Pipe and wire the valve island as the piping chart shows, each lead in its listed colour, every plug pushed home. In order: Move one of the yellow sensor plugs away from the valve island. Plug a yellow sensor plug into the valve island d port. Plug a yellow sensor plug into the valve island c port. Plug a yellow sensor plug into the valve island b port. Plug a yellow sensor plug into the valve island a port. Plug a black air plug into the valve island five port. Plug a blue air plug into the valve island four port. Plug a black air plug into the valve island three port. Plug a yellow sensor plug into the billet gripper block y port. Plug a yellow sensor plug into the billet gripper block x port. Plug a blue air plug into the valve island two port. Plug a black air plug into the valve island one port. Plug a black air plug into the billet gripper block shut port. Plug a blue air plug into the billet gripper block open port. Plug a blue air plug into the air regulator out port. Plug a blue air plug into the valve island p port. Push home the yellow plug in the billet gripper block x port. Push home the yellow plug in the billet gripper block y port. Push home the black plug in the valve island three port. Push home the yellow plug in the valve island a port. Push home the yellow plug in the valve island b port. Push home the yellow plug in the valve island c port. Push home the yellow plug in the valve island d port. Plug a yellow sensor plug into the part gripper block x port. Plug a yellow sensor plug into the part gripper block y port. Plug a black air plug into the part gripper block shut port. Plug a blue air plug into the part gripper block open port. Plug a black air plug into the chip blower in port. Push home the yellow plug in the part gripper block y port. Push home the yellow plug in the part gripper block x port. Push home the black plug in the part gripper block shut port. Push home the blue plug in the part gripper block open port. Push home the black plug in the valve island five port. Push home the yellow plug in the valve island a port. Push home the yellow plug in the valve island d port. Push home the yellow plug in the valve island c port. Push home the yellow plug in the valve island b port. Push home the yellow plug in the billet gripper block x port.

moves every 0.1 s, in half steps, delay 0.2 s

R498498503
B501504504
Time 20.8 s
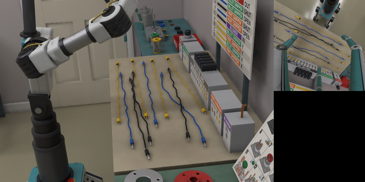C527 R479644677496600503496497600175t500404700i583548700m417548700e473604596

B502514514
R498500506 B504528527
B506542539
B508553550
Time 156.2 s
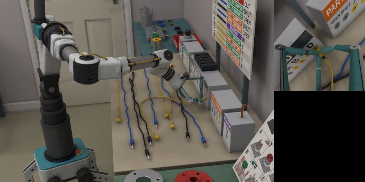C527 R567717633573568489433567469009t500493665i512505668m488504668e442645583

Rt500499501m507500497
hold
Ri494499497m507501497
hold
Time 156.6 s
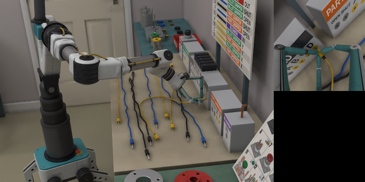C527 R567717633573568489433567469011t500491667i512505668m488504668e442645583

Rt500499500
hold
R499496502t500501499i494498497m506498497
R501496503t500503498i492497496m507497496
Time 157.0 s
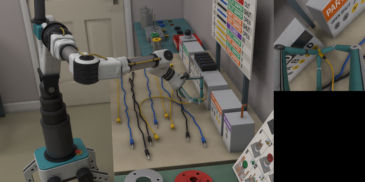C527 R567717633573568489433567469011t500490667i513506668m488505668e442645583

R502494504m508497495
R503496502
R503496502
R502496501
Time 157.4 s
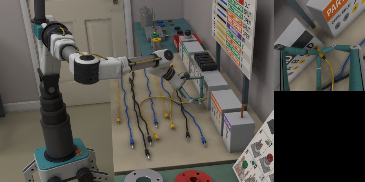C527 R567717633573568489433567469010t500492665i512505668m488504668e443645583

Rt500500501
hold
Rm508499496
Ri492498496
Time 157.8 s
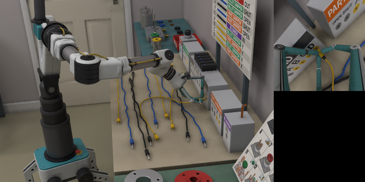C527 R568716633573568489433567469010t500492665i512505668m488504668e443645584

hold
hold
R501496503501500496500t500499501
R501496503499498490500i493499496
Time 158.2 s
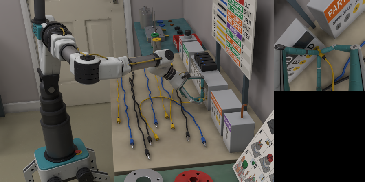C527 R568716633573568489433567469010t500492665i512505668m488505668e443645584

R501494503499496483500m508499496
R501492503500496478500t500501499i494498497m507498496
R501492503501496481500t500498501i497499500m503500499
R501492506500496486500i496499500
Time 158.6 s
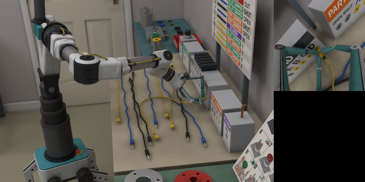C527 R568716633576564490436570468011t500491666i512506668m488505668e442645583

R502492504501498491500t500498502m504500499
Ri495498499
R499496502i494498498m505499498
Rm506498498
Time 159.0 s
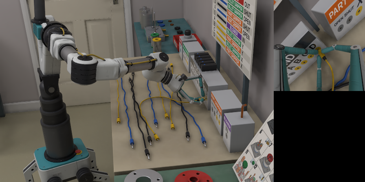C527 R569715634582557492444576467013t500489667i512507669m488506668e440645582

Ri493497497
Rm507498497
Ri492497497m508497497
Ri492496496
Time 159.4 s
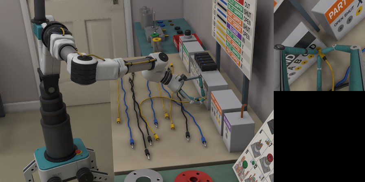C527 R569714633582556492445577468013t500489668i512507669m488507669e440645582

Ri491496496m509497496
Rt500503500i495498497m505499497
R499494502t500505500i497499498m503500498
Rt500505500i498500499m502500499
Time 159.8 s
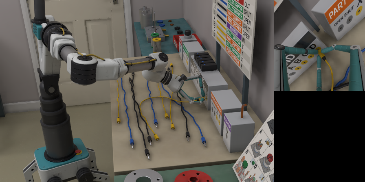C527 R569715633582556492444577468012t500489668i512506669m488506669e440645582

Rt500505500m502500499
Rt500501498i495498497m505498497
Rt500508494i487492492m514493492
Rt500514489i478487485m522488485
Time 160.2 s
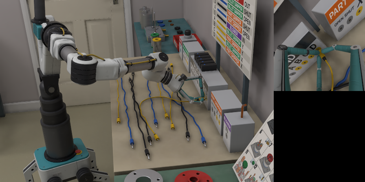C527 R569714634582556492444577468009t500495668i512507669m487506669e440645582

Rt500516488i474486481m526487481
R499496502
R500496500t500512493m526486481
R501494503t500508497i473485479m527486479
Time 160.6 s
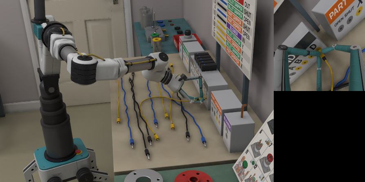C527 R569714634582556492444577468006t500499663i512507668m487506668e440645582

R504490505t500503502i473485478
R507488504t500501504i472485477m528486477
R508488506
R508486506t500499506i472486477m529486477
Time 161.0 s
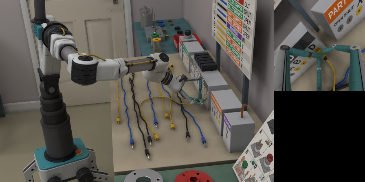C527 R570715633582557492444576468009t500506657i512507669m487506669e441645582

Rt500498507i473486478m528487478
hold
Rt500496508i472486477m528487477
hold
Rt500494509i472486475m529487476
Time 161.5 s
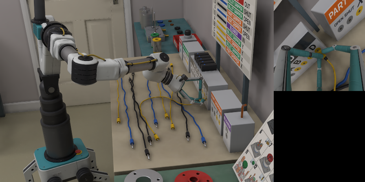C527 R570715633582557492444576468011t500507657i512508670m487507669e441645582

hold
Rt500493510i471486474m530488475
hold
hold
R508488506
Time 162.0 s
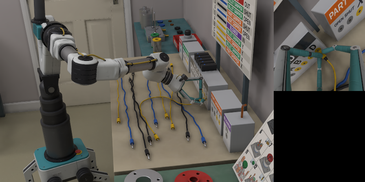C527 R570715633582557492444576468010t500504660i512509669m487508669e441645582

R508490506t500500505i471486474m530487474
R507492504t500504501
R505490503t500507497i472487476
R505488503
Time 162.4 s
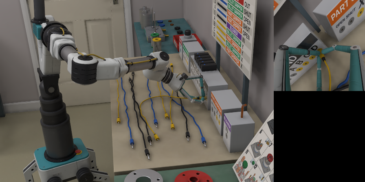C527 R570713634582556492444577468008t500497667i511508668m487507669e441645583

R504488505
hold
hold
hold
hold
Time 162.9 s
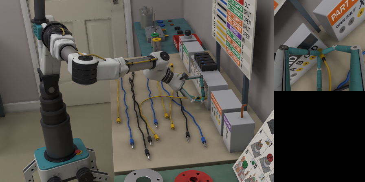C527 R571713634582556492444577468008t500498667i511508667m487507668e441645583

R504488505i472487478
R507488504
R510488507
R513488506m530488475
R516488506
R516488506i473486479
R516490506t500513487i476483484m526484482
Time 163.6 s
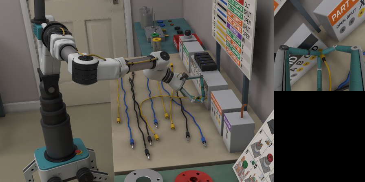C527 R571713634582556492444577468008t500499666i511509667m487508668e441645583

R516490506t500513488
hold
Rt500510492
Rt500508496m527484481
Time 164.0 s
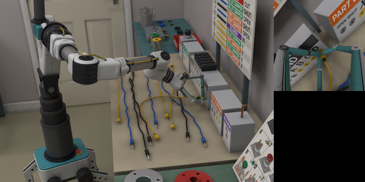C527 R572713634582556492444577468009t500501662i511510666m487509667e442645583

Ri475483482
hold
Rt500506499i474482481m528484480
hold
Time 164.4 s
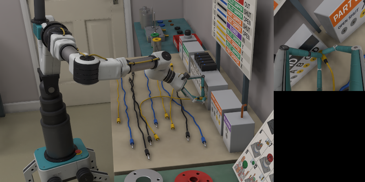C527 R573713634582557492444576468010t500504659i512510667m487508668e443645583

Rt500504499i479486486m522488485
R505490503t500501500i492495496m508495496
R502492501t500500499i499500500m501500500
R500496500t500499500i501500500m499500500
R496500499t500499500i500499500m501499500
